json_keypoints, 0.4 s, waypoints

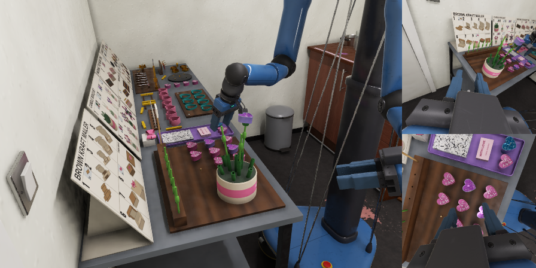R 488 -100 144, 15 -33 -93, -94 -34 -3, 57. L 451 450 257, 70 -63 -34, -67 -74 0, 30. Base. Camera 899 829 660, -30 -83 -48, -93 37 -6
{"right": {"points": [470.9, -59.8, 255.9, 524.5, -86.8, 145.2, 452.4, -112.9, 143.2]}, "left": {"points": [366.8, 525.6, 297.3, 434.1, 431.5, 256.6, 467.4, 468.6, 256.7]}, "base": [0.0, 0.0, 0.000]}

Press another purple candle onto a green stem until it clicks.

{"right": {"points": [515.6, -68.2, 197.4, 546.8, -134.4, 94.9, 470.5, -126.7, 95.4]}, "left": {"points": [366.8, 525.5, 297.3, 434.0, 431.4, 256.6, 467.4, 468.5, 256.7]}, "base": [-0.1, 0.0, 0.000]}
